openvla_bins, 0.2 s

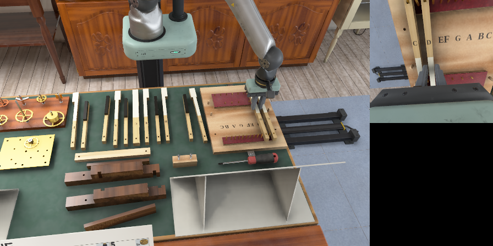R 271 -65 1163, -2 64 77, -99 8 -9, 16. Base. Camera 891, 2 -64 -76

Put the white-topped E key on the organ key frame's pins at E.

126 119 117 128 128 128 38 128 128 128
